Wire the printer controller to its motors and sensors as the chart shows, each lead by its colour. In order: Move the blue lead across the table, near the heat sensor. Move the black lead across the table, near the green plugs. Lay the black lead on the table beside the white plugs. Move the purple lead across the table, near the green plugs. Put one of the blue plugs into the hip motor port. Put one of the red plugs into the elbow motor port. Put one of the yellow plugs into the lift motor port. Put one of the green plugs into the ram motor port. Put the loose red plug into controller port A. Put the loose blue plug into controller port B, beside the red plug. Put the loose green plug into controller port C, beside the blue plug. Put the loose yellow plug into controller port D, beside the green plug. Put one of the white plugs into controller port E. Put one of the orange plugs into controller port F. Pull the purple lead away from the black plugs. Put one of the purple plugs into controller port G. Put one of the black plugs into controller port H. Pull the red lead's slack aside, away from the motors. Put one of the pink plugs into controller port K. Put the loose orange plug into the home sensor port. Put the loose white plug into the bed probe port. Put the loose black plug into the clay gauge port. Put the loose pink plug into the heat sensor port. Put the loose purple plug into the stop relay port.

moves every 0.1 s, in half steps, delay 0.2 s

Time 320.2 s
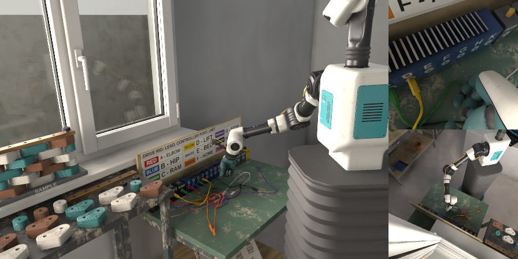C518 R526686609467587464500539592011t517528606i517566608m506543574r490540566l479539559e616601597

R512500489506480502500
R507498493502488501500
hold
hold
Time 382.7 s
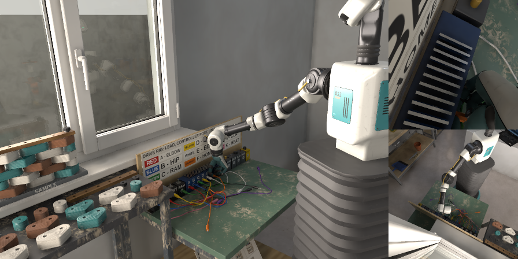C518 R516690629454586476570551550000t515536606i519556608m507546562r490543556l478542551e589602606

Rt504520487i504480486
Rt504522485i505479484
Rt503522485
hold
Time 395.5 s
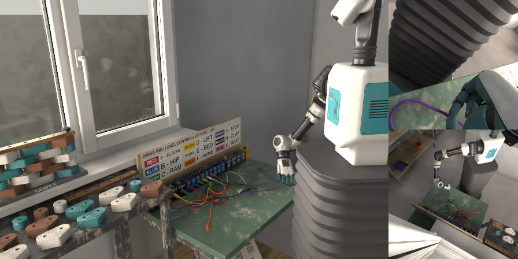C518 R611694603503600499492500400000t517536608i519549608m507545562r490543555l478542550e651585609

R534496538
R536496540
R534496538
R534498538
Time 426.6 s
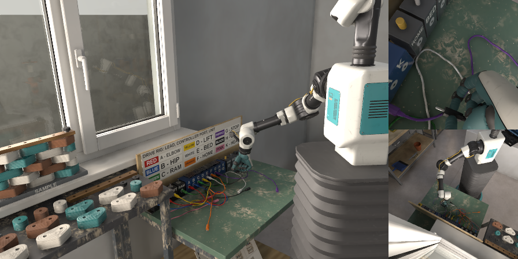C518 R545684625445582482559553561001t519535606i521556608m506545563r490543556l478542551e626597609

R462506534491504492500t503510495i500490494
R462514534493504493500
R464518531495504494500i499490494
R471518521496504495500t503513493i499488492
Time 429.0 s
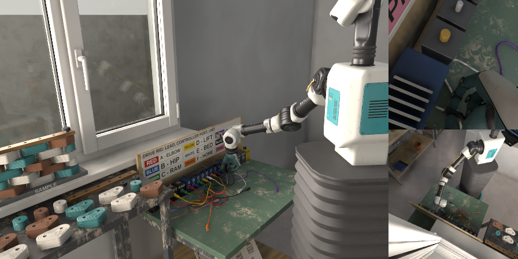C518 R532690637451584478565553555001t519535606i521556608m506546561r490544555l478542550e606606601

hold
Rr500499501
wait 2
R498500499498502499500
R497500500
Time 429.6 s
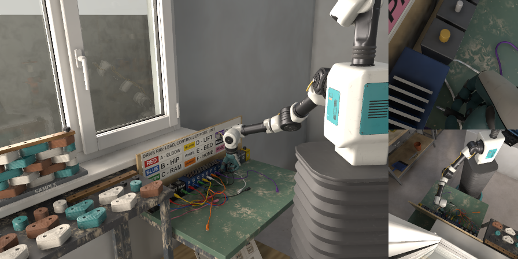C518 R532690637451584478565553555001t519535606i519556608m506545562r490543556l478542551e606606601

R496498502
R495496504
R492496504
R492496504
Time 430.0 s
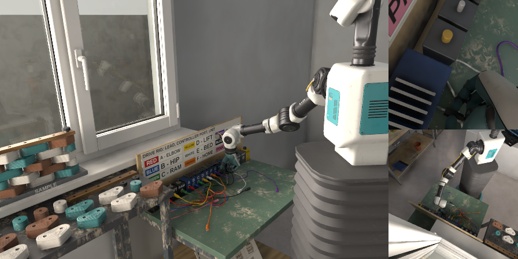C518 R532691638451584478566553554001t519535606i519556608m506545562r490543556l478542551e604606600

hold
Rt501511494i502489493
Rt502513493i503487492
Rt502516491i503485490
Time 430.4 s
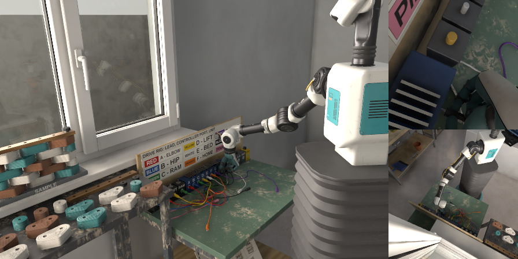C518 R531691639451584478566553554001t518535606i519556608m506545562r490543556l478542551e603606600

Rt503518490i504483489
Rt503519489i504482488
Rt504522486i505480485
R496496502t503522486
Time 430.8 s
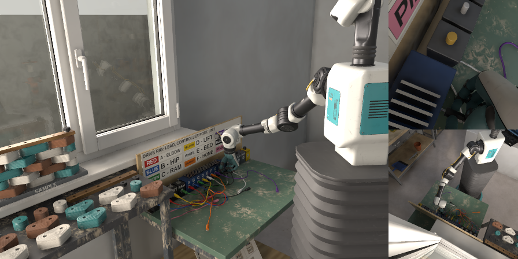C518 R531691639451584478566553554000t518535606i519556607m506545562r490543556l478542551e603606600

Rt503523485i505478484
Rt503523486
hold
hold
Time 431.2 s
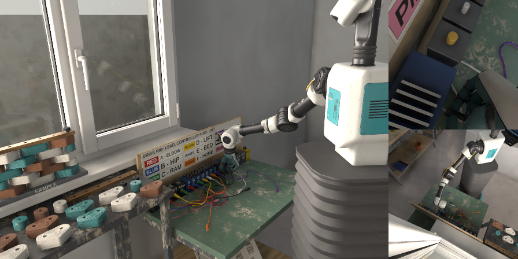C518 R531691639451584477566553554000t518535606i519556608m506545562r490543556l478542551e602606600

R502494497
R506494492
R511496488
R512496486t503519489i504481487r500500499
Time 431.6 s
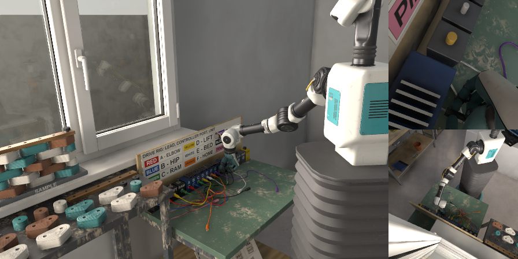C518 R531691638451584478566553554000t518536606i519556608m506545562r490543556l478542551e604606600

Rt502515492i503485490m500501499r500501498l500500499
R503496495t501510495i502489493
hold
Rr500500501l500500501
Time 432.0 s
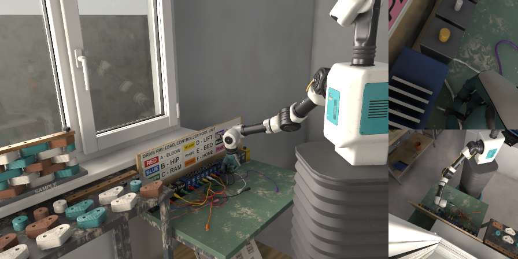C518 R532691637451584478566553554001t518535606i520556608m506546562r490544555l478542550e606606601

hold
hold
Rt503512494i499488493m500499501
hold
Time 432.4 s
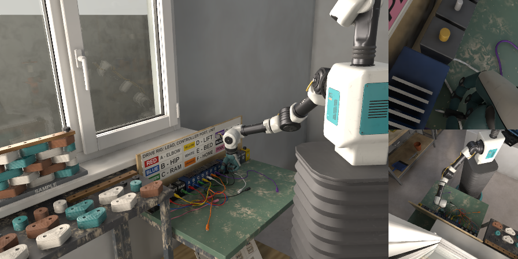C518 R532691637451584478566553554001t517535606i522556608m506546561r490544556l478542551e606606601

hold
hold
hold
hold
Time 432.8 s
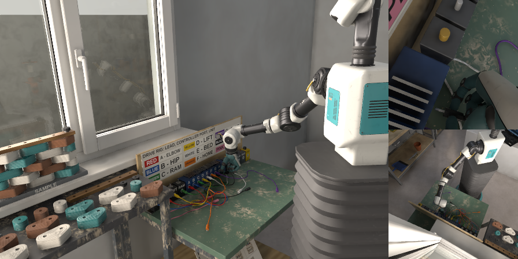C518 R532691637451584478566553554001t518535606i521556608m506545562r490544556l478542551e606606601

hold
R501494498505506503500
R499492502510510507500
R498494503508508506500
R494496505
R491496506
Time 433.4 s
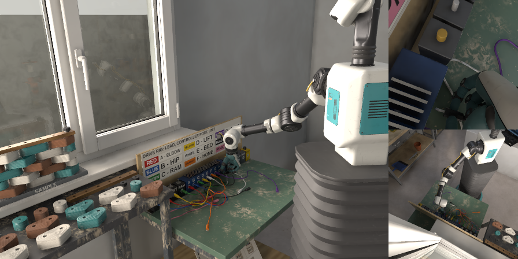C518 R532690637448584483567552553001t518535606i521556608m506545562r490544556l478542551e608606601

R491496506
hold
hold
hold
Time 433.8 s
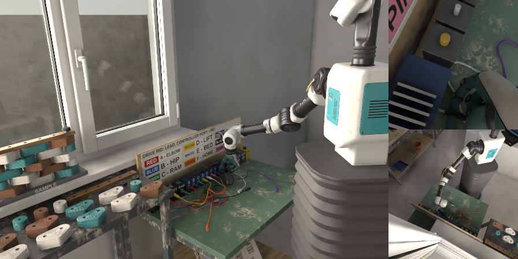C518 R530690639448583483567552553001t518535606i521556608m506545562r490544556l478542551e605606600

R495496504500504500500t504512494l501500500
R489494509498508499500
R485492511495510497500t504513493
R482492512496512495500t504516491i501485490r500499500
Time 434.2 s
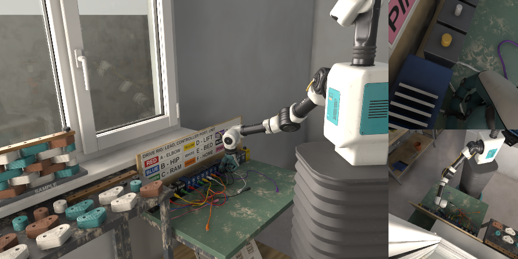C518 R530690639447583484568553552001t518535606i521556608m506545562r490544556l478542551e604606600

R481492513496512495500t505518490i502483489
R481492513498510496500t506520488i503482488
Rt507522486i504480486
Rt505523484i505478483
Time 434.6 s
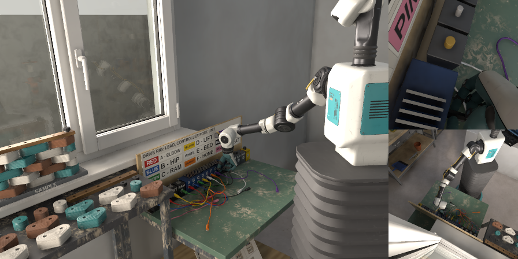C518 R528690641449585485573552544001t516535606i518556608m506545562r490543556l478542551e596605598

R495494504503496502500
R500494500504490505500
R505496496505488506500
R506496495504488505500
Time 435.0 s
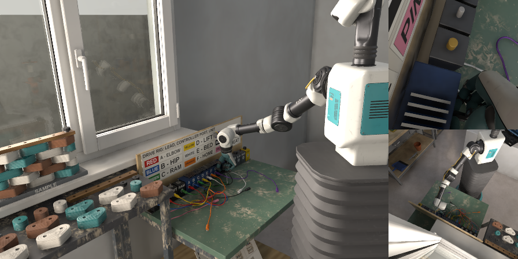C518 R528690641449585486573552545000t515536606i519556608m506545562r490543556l478542551e598605599

R506496495503492502500
Rt504519488i504481487r500501499
Rt503515491i503485490m500501499
R503496495t503516490i503483489
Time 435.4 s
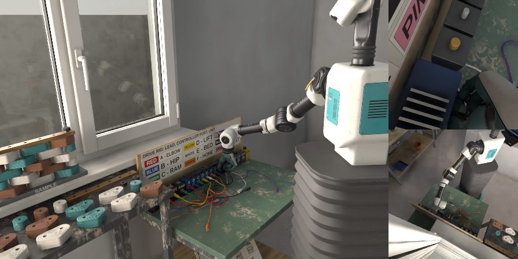C518 R528690641447584484568552551000t516535606i519556608m506545562r490543556l478542551e601606600

Rt503519488i504481487m500501500
Rt502510495i502490495m500500501
Rt499500500i499500500
Rt500498500i499502500m500499500
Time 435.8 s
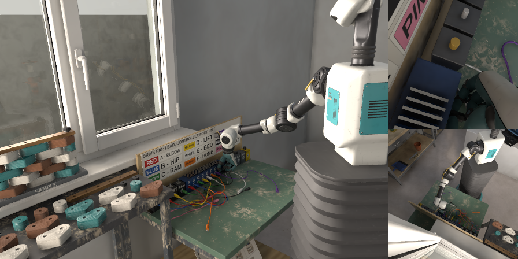C518 R528690641448584484568552551001t517535606i519556608m506546562r490544555l478542551e601606600

R503496495t500496501i499504499
Rt500492500i499509499m500499503r500498502l500499501
Rt500492500i499509499m500499506r500499503l501497503
Rt500498499i499505500m500500507r500498506l500499504
